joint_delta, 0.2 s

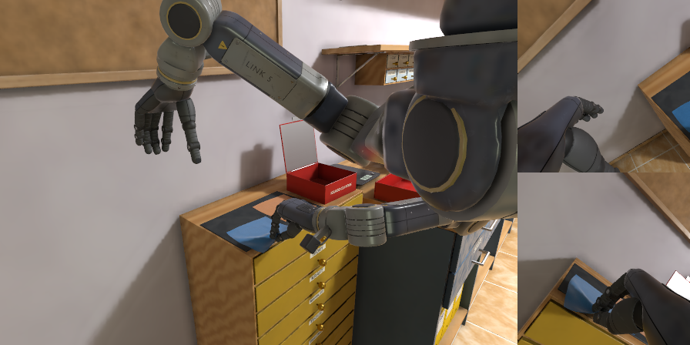R joints 29 25 -96 99 -46 -75 80, 491 -2 25, 59 -3 -81, 81 -4 59, 0, tips 15 38 126, 24 48 125, 8 50 127, -10 42 57, -22 41 52. L joints -40 82 55 98 -56 -100 -42, 540 200 265, 0 0 -100, -100 0 0, 96, tips 15 12 123, 21 -106 124, 4 -106 125, -13 -107 122, -28 -104 102. Torso joints 597. Camera 52 466 404, 68 -65 -33, -70 -71 -4

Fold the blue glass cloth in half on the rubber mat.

R409525635516626448417500t500512496i498496498m498493496r500500500l500500500 L500500500500500500500500
